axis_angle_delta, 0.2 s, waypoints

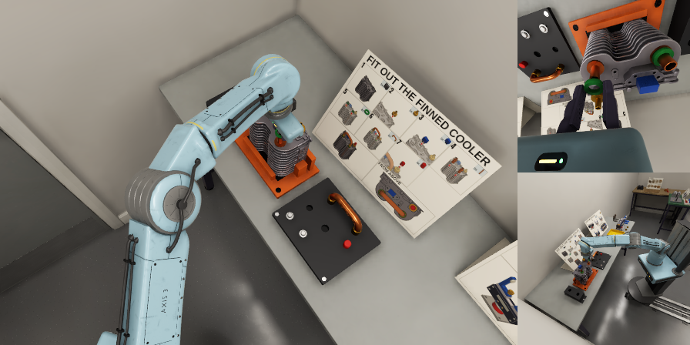R 732 -30 234, 6 -6 -100, 63 77 0, 26. Base. Camera 233 -139 1081, 40 12 -91, 30 -95 0

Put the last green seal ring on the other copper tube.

position: 0.0 -0.1 -1.0; rotation: 0.76 -0.57 -0.32 0.1; gripper: 0.0
base: 0.0 0.0 0.0
